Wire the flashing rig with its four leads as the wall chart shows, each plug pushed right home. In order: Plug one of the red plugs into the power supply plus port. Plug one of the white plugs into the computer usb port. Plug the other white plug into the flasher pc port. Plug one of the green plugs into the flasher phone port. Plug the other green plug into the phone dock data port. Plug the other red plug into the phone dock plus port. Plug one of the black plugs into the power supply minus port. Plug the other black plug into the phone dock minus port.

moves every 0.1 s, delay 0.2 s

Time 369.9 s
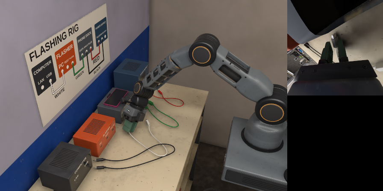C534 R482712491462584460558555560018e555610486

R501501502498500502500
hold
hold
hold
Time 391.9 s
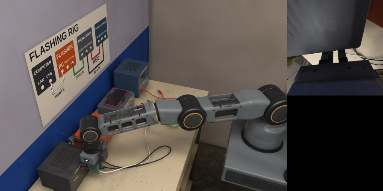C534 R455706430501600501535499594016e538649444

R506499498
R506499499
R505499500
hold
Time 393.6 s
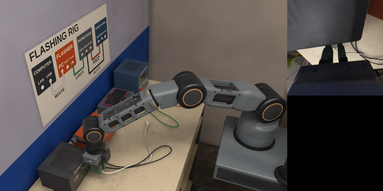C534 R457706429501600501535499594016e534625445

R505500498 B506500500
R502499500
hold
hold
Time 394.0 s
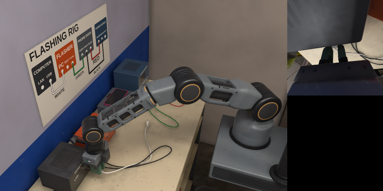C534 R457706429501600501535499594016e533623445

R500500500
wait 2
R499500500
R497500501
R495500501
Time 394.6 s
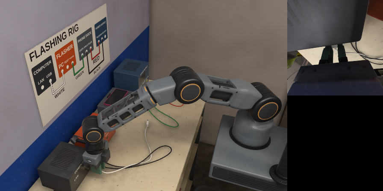C534 R457706429501600501535499594016e533623445

R494499501
R495499501
R497500501
hold
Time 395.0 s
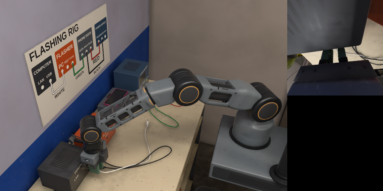C534 R455706430501600501535499594016e532625446

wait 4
R499500500
hold
hold
hold
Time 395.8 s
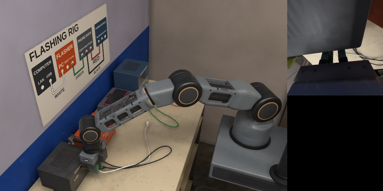C534 R455706430501600501535499594016e532626446

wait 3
R499499500
R498500501
R498500501
R498500501
R498499501501500500500
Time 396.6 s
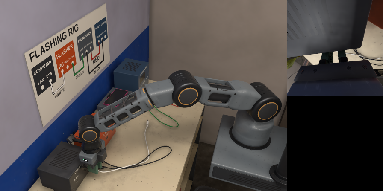C534 R454706430501600500535499594016e531627446

R497499501
hold
hold
hold
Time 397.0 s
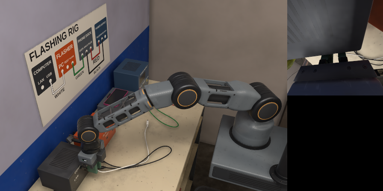C534 R453706430502600501535498594016e531628446

R497500501
hold
R496500501
hold
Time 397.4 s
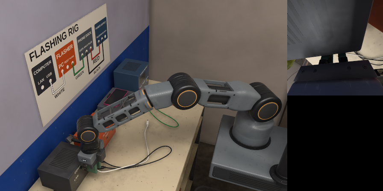C534 R453706430502600501535498594016e531629446

R496500501
R496500501
hold
R496500501
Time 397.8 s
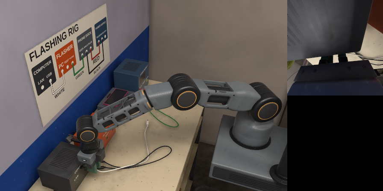C534 R453706430502600501535498593016e531630446

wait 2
R495500501
hold
R494500502
hold
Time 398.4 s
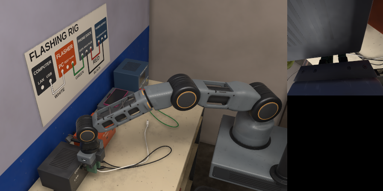C534 R453706431502600501535498593016e530630446

R494500501
hold
R496499501
hold
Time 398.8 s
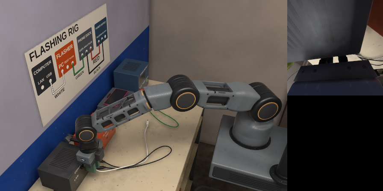C534 R452706431502600501536498593016e530631446

hold
R496499501
R495499501
hold
R494499502
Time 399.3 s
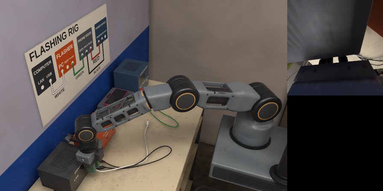C534 R452706431503600501535498594016e530632446

hold
hold
R496500501
R497500500
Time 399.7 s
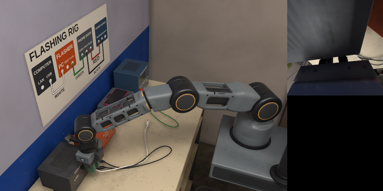C534 R452706431503600501535498594016e530632446

R499500499
R500499499
R501499499
R502499499
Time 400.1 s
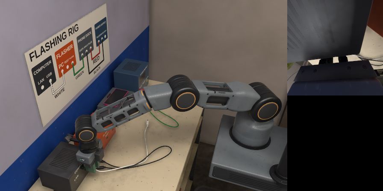C534 R452706431501600501535498594016e530630446

hold
hold
R502499499500500500515
R502499499500500500512
hold
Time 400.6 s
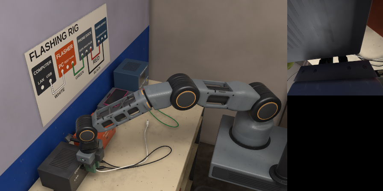C534 R452706431501600501535499593016e531629446

hold
hold
hold
hold
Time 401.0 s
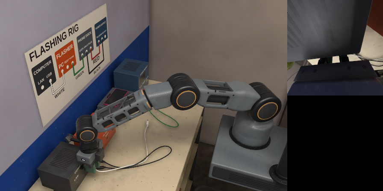C534 R452706430501600501535499594028e531629446

hold
hold
hold
R500500501
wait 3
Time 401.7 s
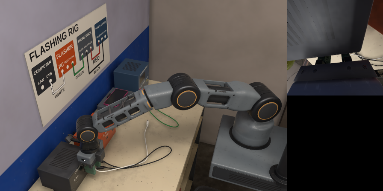C534 R452706431501600501535498594028e531629446

R501494500
R502487500
R506481500
R511479504500502499500
R520480516501506497500
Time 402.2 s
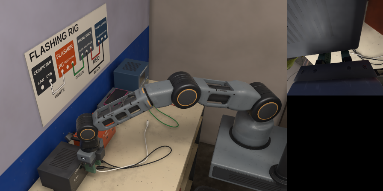C534 R453702431501600501535499594028e532625446

R527483529502510496500
R530488535503513496500
R529492537504514495489
R526497534504514495500
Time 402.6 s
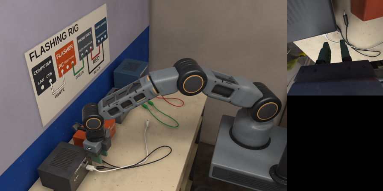C534 R462695439505600503545495589028e538611450

R524500532503513495500
R522501530503513495500
R522500530503514495500
R521500529503514495500
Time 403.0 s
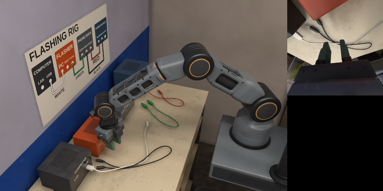C534 R473694452512599506561488579019e542604456

R521500529504514495500
R520500528504514495500
R520501528503514495500
R519502529503514495500
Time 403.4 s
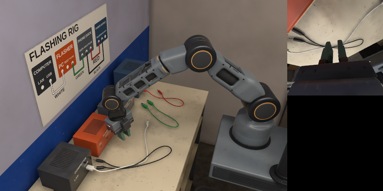C534 R483694466521597507576479562017e545600461

R518502528504514495500
R517501527504514495500
R516501527503514495500
R515502527503514495500
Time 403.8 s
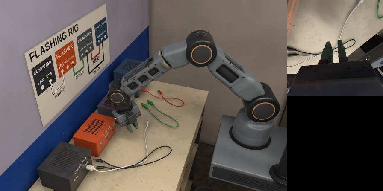C534 R490694477529596507584471546017e546599467

R513504527504514495500
R513504528504515494500
R513505529504516494500
R512506530504517494500
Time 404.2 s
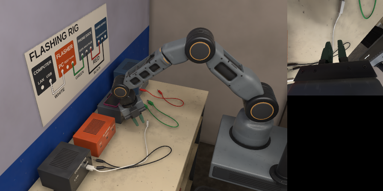C534 R497696489538592504590462523017e546600473

R510509528504516495500
R508512522503513496500
R506515515502509497500
R503521507
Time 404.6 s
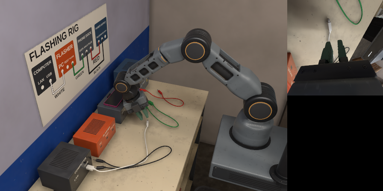C534 R501699500545589499589455502017e544605480

R500526502501501499500
R500523500
R500515500
R500507500
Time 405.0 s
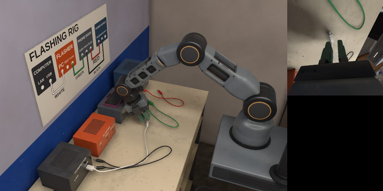C534 R502709503547588498588453496017e541611483

hold
hold
hold
hold
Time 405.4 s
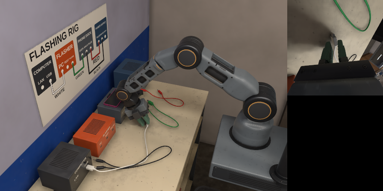C534 R502711503547588498588453496017e540612483

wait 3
R500502499
R500504499500501500500
R500506499
R500505500
R500504500
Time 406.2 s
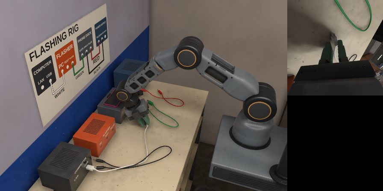C534 R502712502547588498588453496017e540613483

R500503500
R502502500
R503502500
R505502500
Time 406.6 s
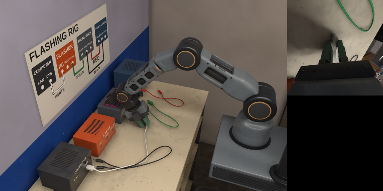C534 R502713502547588498588453496017e539613483

R505503500
hold
hold
R500502500
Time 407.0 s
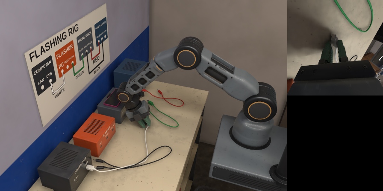C534 R504713502547588498588453495017e540612483

hold
hold
R502502500500500502500
R503503500500500504500
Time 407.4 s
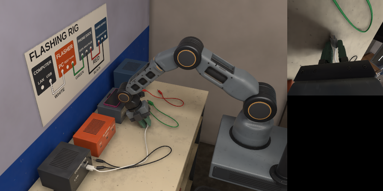C534 R504713502547588498588453495017e540612483

R503504500500500507500
R502504500500500510500
R503503500500500509500
R504500500500500507500
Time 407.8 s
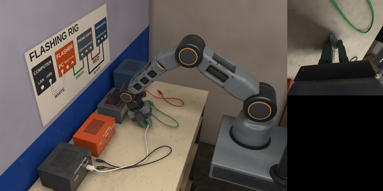C534 R505714502539592498592461495017e542609483

R503499500500500506500
R502499500500500507500
hold
hold
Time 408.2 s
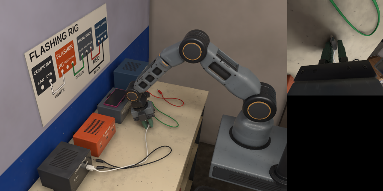C534 R506714502531595498595469495017e546604483

hold
hold
R500497500500500499500
R500495500500500497500
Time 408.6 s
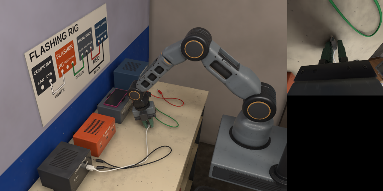C534 R507714502528596498596472495017e546604483

R499495500500499493500
R498495500500499490500
R495497500500500489500
R494499500499500490500
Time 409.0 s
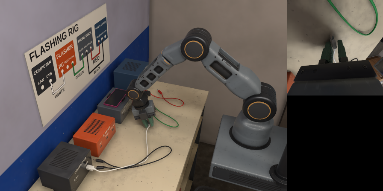C534 R506712502535594499594465496017e544606483

R496501500499500493500
R497502500
R499502500500500499500
R499503500
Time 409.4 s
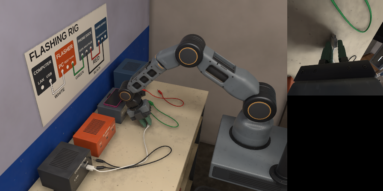C534 R504712502546589498589454496017e541611483

R500503500
R500502500
R500502500
hold
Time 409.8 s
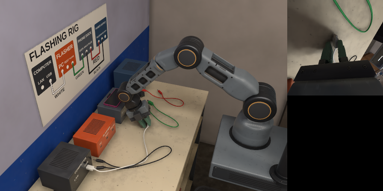C534 R504713502547588498588453496017e540612483

hold
R500499500
R500497500500501500500
R499497499500505500500
R499498499500509500500
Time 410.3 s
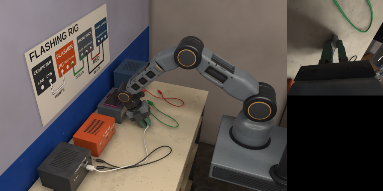C534 R504713502547588497588453496017e540612483

R499499499500511500500
R499499499500511500500
R499500499500507500500
R499500500500503500500
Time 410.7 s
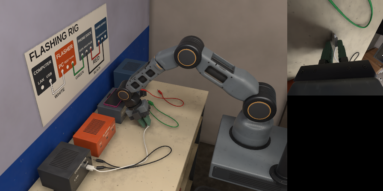C534 R504712502546588491587453483017e541612484

hold
hold
R500502501
R499504501
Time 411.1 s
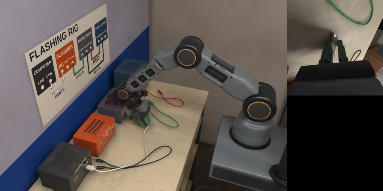C534 R503712502546588490586453481017e541612485

R499504501
R500503501
R500503500
hold
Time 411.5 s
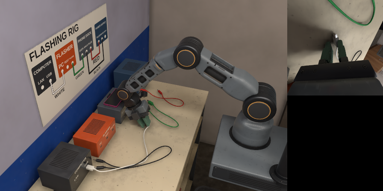C534 R503713502546588490586453481017e540613485

R501503500
hold
R502503500
hold
R502503500
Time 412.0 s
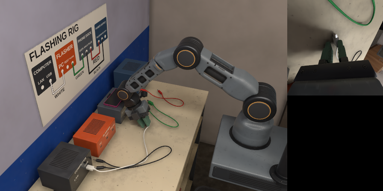C534 R503713502546588490586453481017e540613485

hold
hold
R503504499
R504504499
R504504499
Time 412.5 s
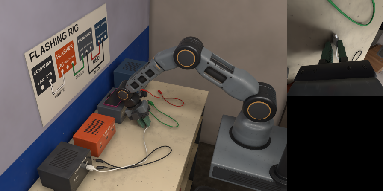C534 R503713502546588490586453481017e540613485

R504504499
R504504499
R504504499
hold
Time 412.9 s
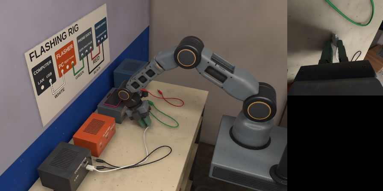C534 R504713502546588490586453481018e541612485

hold
R500504500
hold
hold
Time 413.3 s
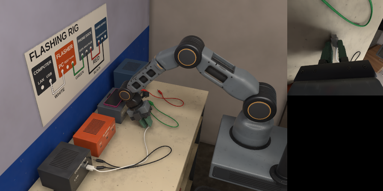C534 R505713501546588490586453481018e541612485

R501504500
R502505500500500502500
R503505500501500505500
R502504500501500507500
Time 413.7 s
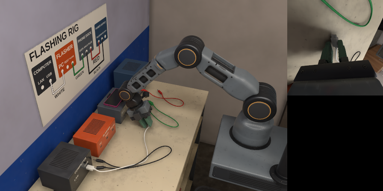C534 R506713501546588490586453480018e541612485

R502503499501499508500
R503501499502499509500
R503500499502500509500
R502500500502500508500
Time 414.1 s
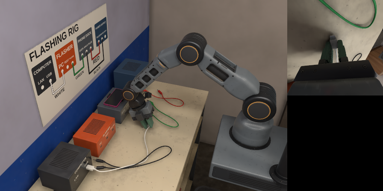C534 R507714501537592492590462480017e544607484

R501499500501500505500
hold
hold
hold
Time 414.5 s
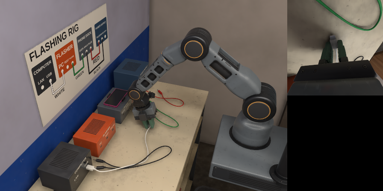C534 R507714501528596494593471479017e546604483

R500500500500500500492
R500500500500500500492
R500500500500500500492
hold
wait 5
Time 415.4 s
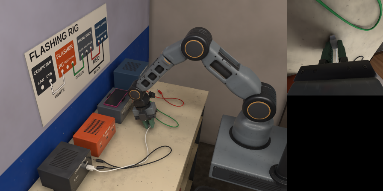C534 R507714501529596494593471479016e546604483

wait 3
R500495500500499500500
R500489500499497501500
R500485500499494501500
R499484500499492501500
R497487498499489502500
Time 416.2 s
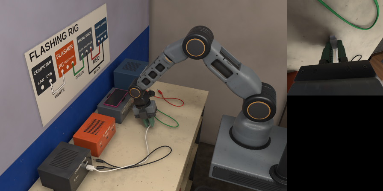C534 R507709501528596495595472485016e548601483

R496492496499487503500
R494495494498486503500
R493496491498486502500
R491496489498486502500
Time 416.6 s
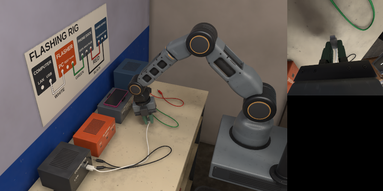C534 R505706499525597497597475504016e550598480

R489496487499485503500
R488497485498485504500
R487498483498485503500
R487498482498485503500
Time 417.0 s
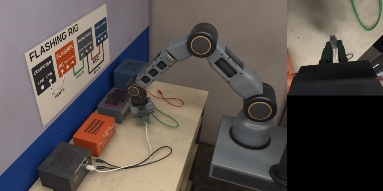C534 R501705493521598500595480526016e549597477

R486498481498485503500
R485498481498485503500
R485499481498485503500
R485500481498485503500
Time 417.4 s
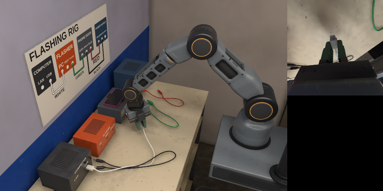C534 R495704486517599502588484544016e548598473

R485500481498485504500
R485500479498484504500
R486500477498484503500
R485501474498483503500
